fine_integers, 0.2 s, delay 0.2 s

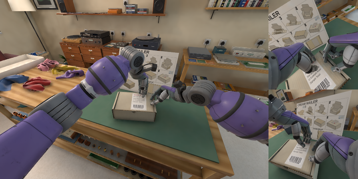R 552 -91 935, 1 68 -74, 100 -7 -6, 10, tips 15 29 124, 15 64 126, 7 44 74, -10 40 66. L 591 -50 946, -25 -6 -97, -92 31 22, 16, tips 15 -32 124, 21 -62 125, 4 -62 125, -12 -63 122. Base. Head 0 38. Camera 182 0 1293, 79 0 -62, 0 -100 0
55159,-9091,93487,-18628,-16903,-6641,1032,1488,2884,12428,1509,6444,12553,653,4389,7381,-983,4000,6597,59148,-4980,94595,17071,-23435,-1517,1567,1521,-3159,12427,2092,-6233,12518,373,-6217,12530,-1236,-6271,12200,0,0,0,12,6635

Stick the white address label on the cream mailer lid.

54670,-10479,95562,-18688,-16845,-6469,3288,1484,1532,12430,1326,8873,12424,644,4391,7324,-980,3983,6594,57415,-2830,97987,17065,-23431,-1526,4064,1520,-1700,12429,2093,-7653,12520,372,-7681,12530,-1237,-7435,12201,-8,21,-1,-9,6635
